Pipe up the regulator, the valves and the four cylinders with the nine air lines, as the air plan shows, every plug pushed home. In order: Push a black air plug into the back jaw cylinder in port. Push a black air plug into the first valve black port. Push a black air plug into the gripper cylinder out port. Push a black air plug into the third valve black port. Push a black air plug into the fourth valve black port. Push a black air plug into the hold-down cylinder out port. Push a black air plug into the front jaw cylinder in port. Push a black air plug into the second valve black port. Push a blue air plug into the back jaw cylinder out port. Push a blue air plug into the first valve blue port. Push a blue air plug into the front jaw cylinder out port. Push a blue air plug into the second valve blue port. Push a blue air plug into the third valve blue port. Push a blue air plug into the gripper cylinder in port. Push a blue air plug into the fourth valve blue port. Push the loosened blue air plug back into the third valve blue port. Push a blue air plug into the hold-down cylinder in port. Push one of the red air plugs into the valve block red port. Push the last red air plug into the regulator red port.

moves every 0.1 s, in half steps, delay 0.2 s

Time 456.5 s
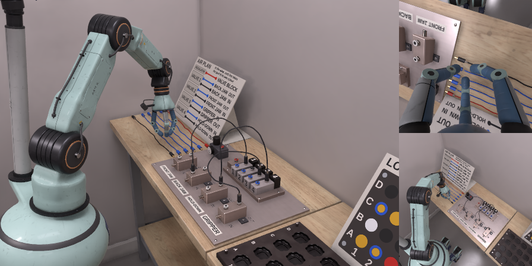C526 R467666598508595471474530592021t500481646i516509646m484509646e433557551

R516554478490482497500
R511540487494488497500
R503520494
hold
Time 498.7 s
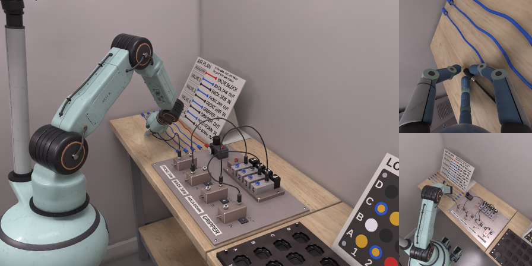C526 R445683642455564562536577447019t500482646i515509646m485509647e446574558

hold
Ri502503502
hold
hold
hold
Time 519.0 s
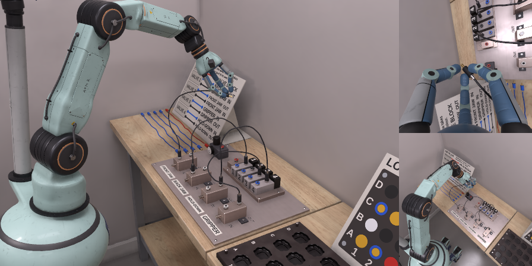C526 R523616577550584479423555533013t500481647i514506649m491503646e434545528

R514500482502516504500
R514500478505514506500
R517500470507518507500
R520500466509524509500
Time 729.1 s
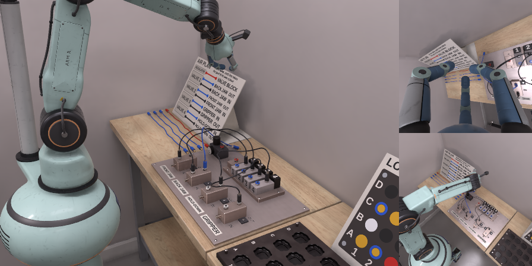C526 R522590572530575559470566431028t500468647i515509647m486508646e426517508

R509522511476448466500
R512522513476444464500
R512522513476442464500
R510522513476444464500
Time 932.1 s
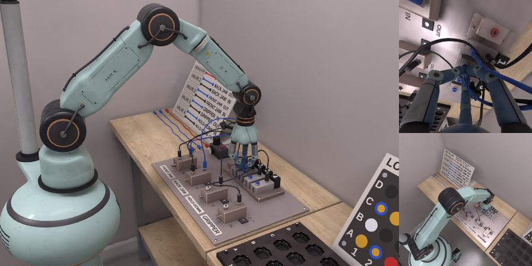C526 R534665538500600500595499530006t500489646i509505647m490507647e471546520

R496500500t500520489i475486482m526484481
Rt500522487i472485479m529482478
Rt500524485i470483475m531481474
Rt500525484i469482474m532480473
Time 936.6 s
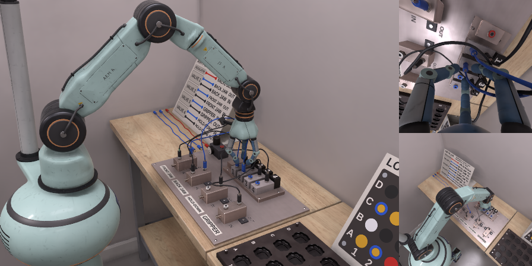C526 R534658538500600501595499530027t500479647i519511647m481511646e467541519

R498424498
R498426498
R496428500
R492430503
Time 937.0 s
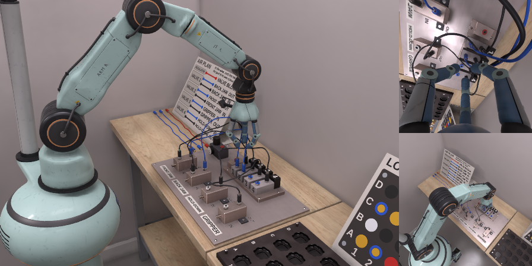C526 R534640538501600501595499530026t500479647i518510647m482511647e460535517

R490430503
R490432503
R489442507498492502500
R489458513498486502500
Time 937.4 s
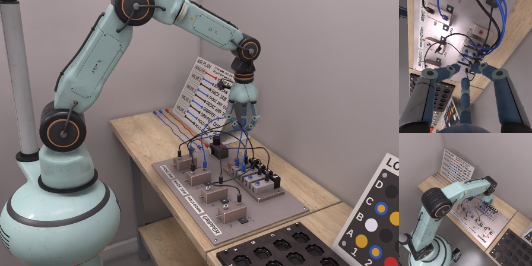C526 R532626538501600501595499530025t500479647i518510647m482511647e454530515

R493478509500490500500
hold
hold
R502502500
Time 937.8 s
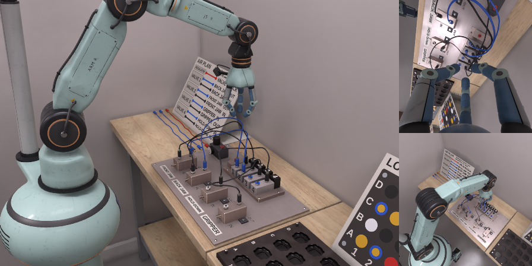C526 R530618540500600500593500536025t500479647i518510647m482511647e451529515

R500500502500496500500t500502500i499500500m501499500
R491494513500484500500t500505498i495497498m506497498
R481488526500474500500t500501500i499500500m501499500
R474486535500468500500
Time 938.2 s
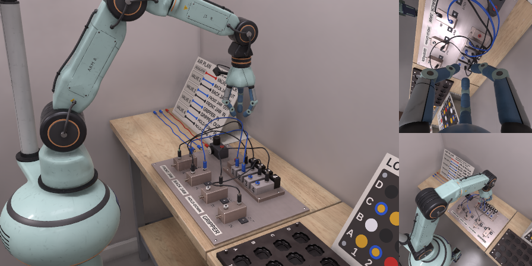C526 R529618541500600500591500541023t500481647i517510646m483510647e451529516

R468486540500466500500i501501501m499501501
R465488546500464500500
R463490550500466502500
R462490555500466502500
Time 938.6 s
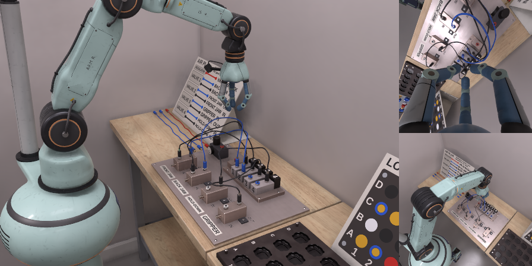C526 R524615548501600500580499560022t500481647i516510646m484510647e446527518

R462492557500466500500
R462494557500466500500
R460496559500466502500
R462496557502466502500
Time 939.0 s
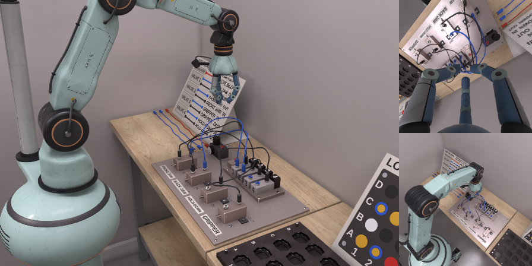C526 R515613561500600500560500580022t500481647i517510647m484510647e442525521

R464496552502466500500
R463496550502466500500
R463500548500466500500
R466510552500466502500
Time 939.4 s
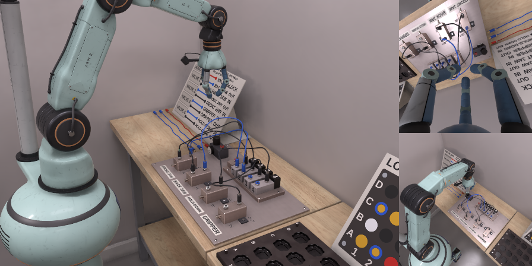C526 R507613573500600500538500593022t500481647i516510647m484510647e439525524

R468520558502466502500
R471528562504468500500
R470534560502470500500
R472538555502472500500
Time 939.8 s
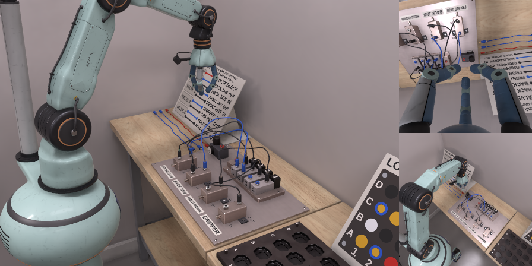C526 R500615583500600501516499599022t500481647i516510647m484510647e438526529

R474540551502472502500
R475546549502472502500
R477548545502472500500
R479550543504470500500
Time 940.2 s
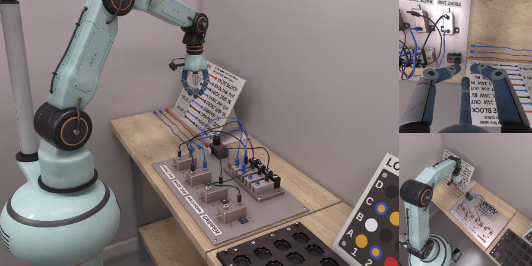C526 R494625596499600502492498600022t500481647i516510647m484510647e440530536

R482554538504470500500
R487560530502470500500
R492562521502472500500
R494566515502482500500
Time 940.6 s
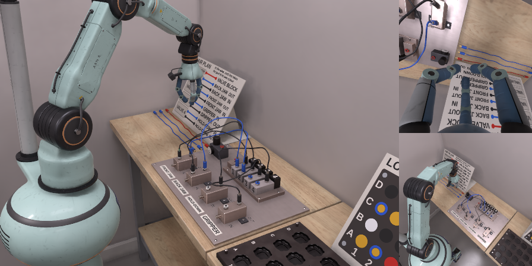C526 R490635604499600503473497596022t500481647i516510647m484510647e442535543

R495568511502492500500
R496570504500496500500
R498572500500496500500
R498574500500496500500
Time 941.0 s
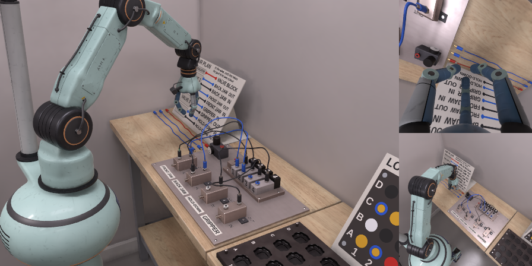C526 R489652607498600503461496592022t500481647i516510647m484510647e445541548

R498572502502496500500
R498572502502496500500
R500568502
R502554502500498498500
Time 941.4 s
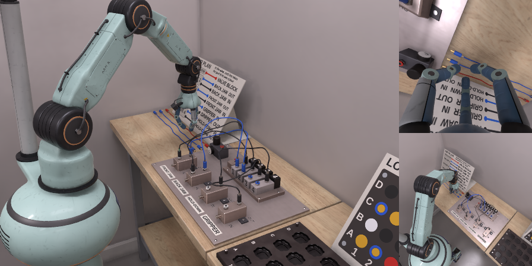C526 R488668607498600503459496591022t500481647i516510647m484510647e450548554

R502536502
R500518500500498500500
hold
hold
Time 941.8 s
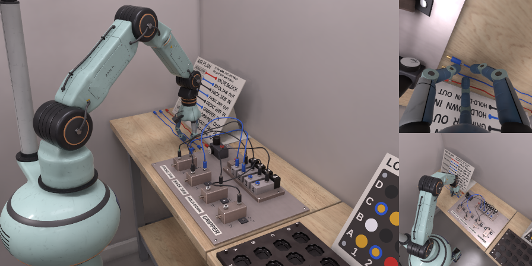C526 R488676608498600503458497590022t500481647i516510647m484510647e452553557

hold
Rt500487500i497498500m503498500
hold
Rt500487500
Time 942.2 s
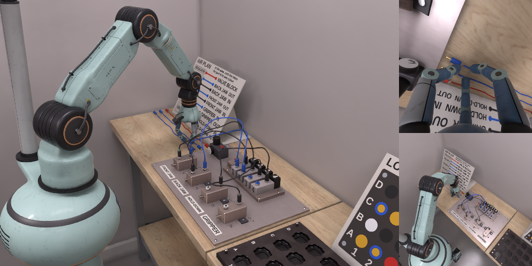C526 R488676608498600503457496590024t500475647i515509647m485509647e452553557

Rt500485500
hold
hold
hold
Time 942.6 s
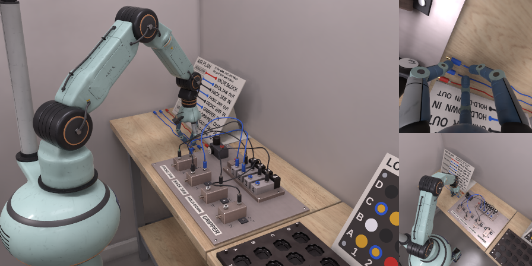C526 R488676608498600503457496590032t500460647i514508647m487508647e452553557

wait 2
R502508500
R504514498
R504518498
R502516500
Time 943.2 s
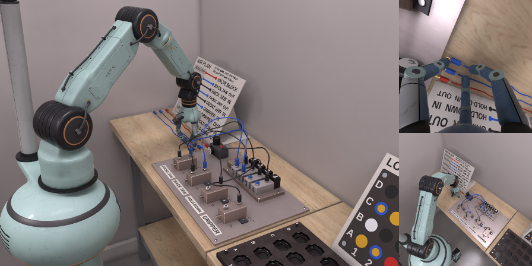C526 R489677608498600503457496590033t500457647i514508647m487508647e453554557

hold
R500502500
hold
hold
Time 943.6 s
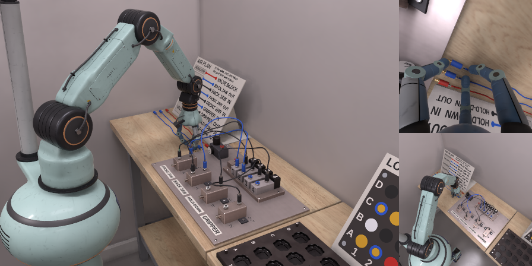C526 R489680607498600503457496590033t500457647i514508647m487508647e453555558

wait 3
R500502502
R498504502
hold
R498502500
R500504500
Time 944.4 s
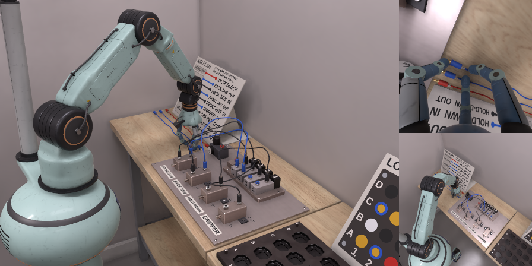C526 R489680608498600503457496590033t500457647i514508647m487508647e453555558

R500506500
R500508500
R500508500t500500499
hold
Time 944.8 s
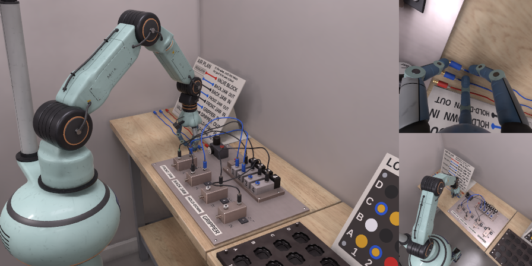C526 R489682608498600503457496590034t500457647i514508647m487508647e453556558

Rt500501499
Rt500502499
hold
Rt500499500i493496500m506496500
